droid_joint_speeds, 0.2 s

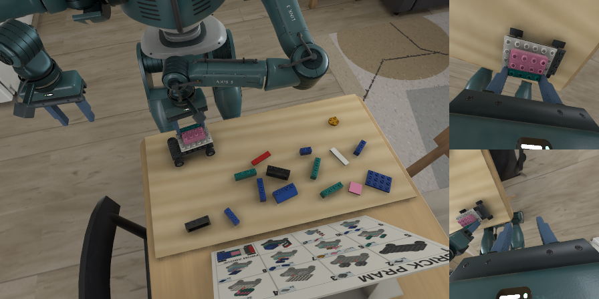R joints 97 71 -85 129 -80 98 -120, 340 -271 242, 0 0 -100, -2 -100 0, 50. L joints 69 12 -89 113 69 -94 110, 306 -24 86, 0 0 -100, 18 -98 0, 62. Torso joints 347. Base. Camera 793 21 752, -50 5 -86, 18 98 -4

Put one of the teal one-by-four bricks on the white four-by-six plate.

[0.00, 0.00, 0.00, 0.01, 0.00, 0.00, 0.00, 0.54, 0.03, 0.01, 0.04, 0.05, 0.05, -0.05, 0.03, 0.53, -0.001, 0.000, 0.000, 0.00]
